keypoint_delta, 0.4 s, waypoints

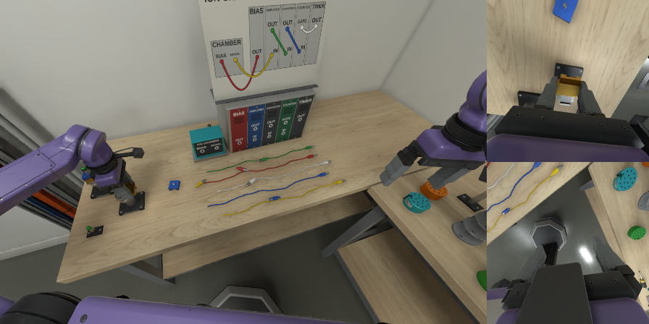R 367 333 227, 0 100 0, 100 0 -8, 94. L -376 517 315, 1 100 0, 30 0 -95, 40. Base. Camera 603, 0 77 64, 100 0 0

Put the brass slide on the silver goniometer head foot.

R500500500 L488500496497500510503500491 B500500500
